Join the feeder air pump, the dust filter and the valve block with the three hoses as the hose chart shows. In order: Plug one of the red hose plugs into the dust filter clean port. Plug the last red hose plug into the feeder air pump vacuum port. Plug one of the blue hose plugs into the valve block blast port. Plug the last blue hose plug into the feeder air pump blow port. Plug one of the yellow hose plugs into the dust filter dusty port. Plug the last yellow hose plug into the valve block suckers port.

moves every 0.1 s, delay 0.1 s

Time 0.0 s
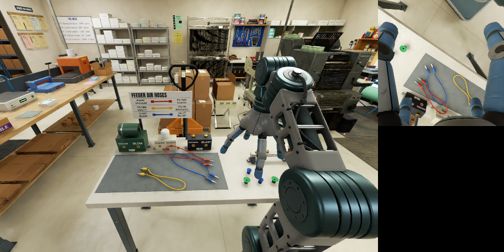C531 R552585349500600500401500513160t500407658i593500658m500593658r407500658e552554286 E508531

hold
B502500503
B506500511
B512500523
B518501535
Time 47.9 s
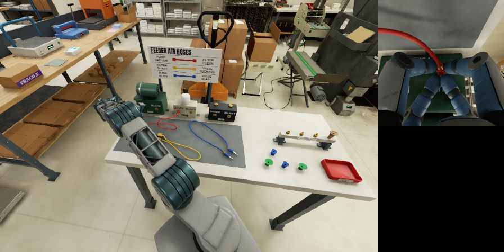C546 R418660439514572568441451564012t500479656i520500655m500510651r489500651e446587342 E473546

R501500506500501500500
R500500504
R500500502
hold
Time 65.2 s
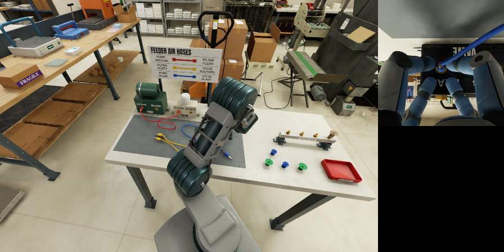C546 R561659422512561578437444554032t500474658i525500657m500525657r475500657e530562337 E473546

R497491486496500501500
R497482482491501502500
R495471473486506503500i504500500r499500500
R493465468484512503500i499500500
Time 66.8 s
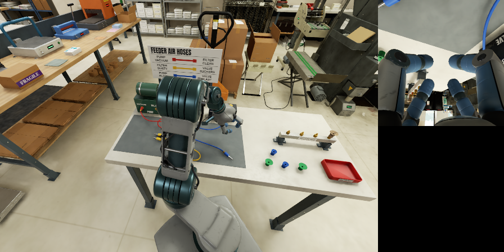C546 R554641388553583515538461584040t500470658i530500658m500529657r471500657e495552323 E473546

R494506482500529503500
R495511482500529503500
R496513483500529503500
R496514483500529503500
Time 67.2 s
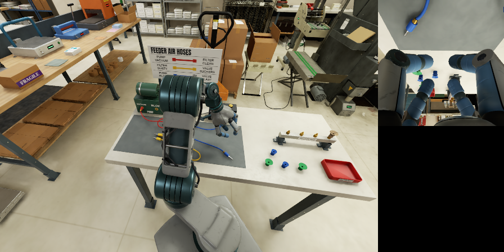C546 R551644380551586492572463559040t500470658i530500658m500529657r471500657e495555330 E473546

R496514483501529502500
R496514483501528502500
R496513484501525502500
R496511486501522502500
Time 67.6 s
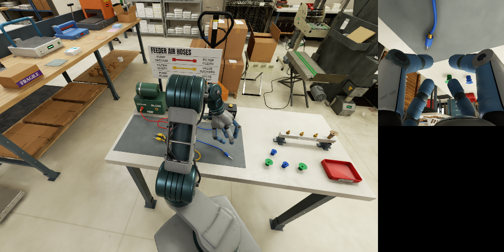C546 R549650372540588473591465523040t500470658i530500658m500529657r471500657e498559337 E473546

R497507490501516502500
R499505494501510501500
R500503497500505501500
hold
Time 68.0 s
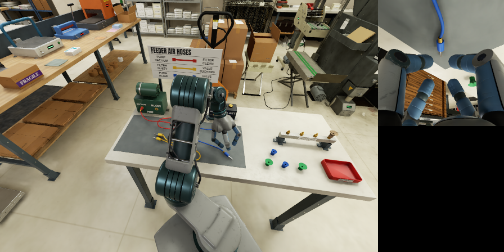C546 R548653367530589466594467499040t500470658i530500658m500529657r471500657e501560339 E473546

R500500500500500500500
hold
hold
R501504500498499498500
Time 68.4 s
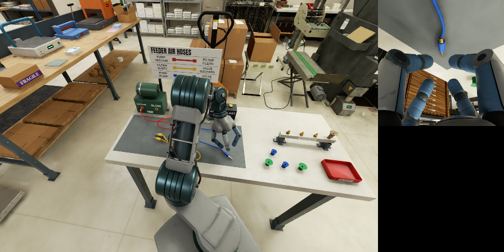C546 R548654367530589465595468497040t500470658i530500658m500529657r471500657e501560339 E473546

R502509499496498496500
R502517498493496494500
R502523497490495492500
R502525498491496492500
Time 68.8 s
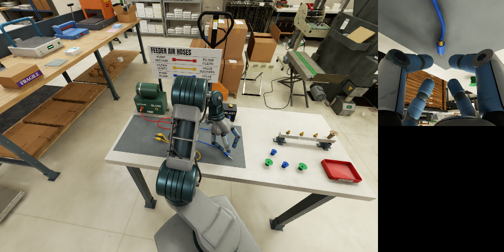C546 R549659366537584459592461504040t500470658i530500658m500529657r471500657e500563344 E473546

R502524499493497493500e494524520
R501518499496499495500
R499512499498499497500t500506500i494500500m500495500r505500500
R500508500
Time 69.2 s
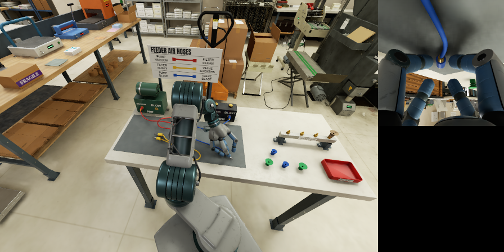C546 R550667365545576453588454511040t500470658i530500658m500529657r471500657e499572353 E473546

R500506500r505500500
R500505500t500505498i492500497m500492497r508500497
Rt500514493i479500489m500478489r522500489
Rt500523487i466500478m500465478r535500478
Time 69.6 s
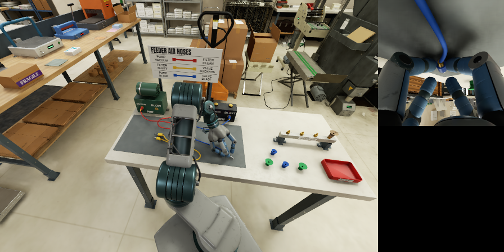C546 R549669366546575454588453511025t500478657i522500656m500522656r478500656e498573354 E473546

Rt500525484i462500473m500466475r534500475
Rt500524486i464500475m500477483r523500483
Rt500523486
hold
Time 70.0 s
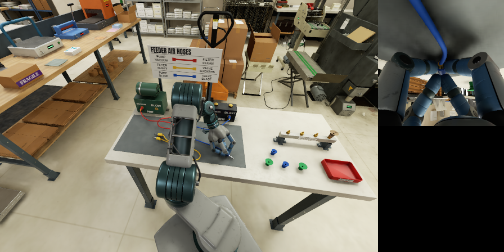C546 R549669366546576454588453511008t500481655i520500655m500509650r491500650e498574354 E473546

hold
R500489500
R499476500500499500500
R492460503500494500500t500518490i470500481m500484489r516500489
R484448507499488500500t500512494i478500488m500491495r509500495
